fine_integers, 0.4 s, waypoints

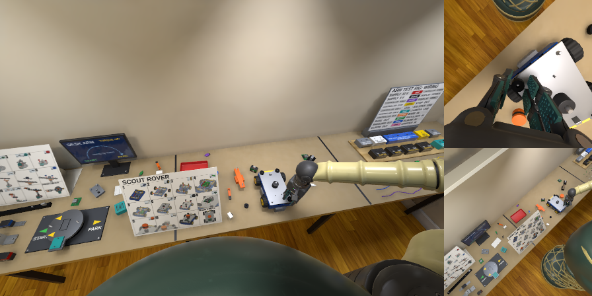R 467 -421 865, 1 0 -100, 85 53 1, 31. Base. Camera 128 -15 1673, 66 -12 -74, -18 -98 0
46710,-42053,86541,15099,27409,35,3136,0,0,0

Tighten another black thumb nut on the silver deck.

46660,-42061,86498,2978,31120,-125,3137,0,0,0
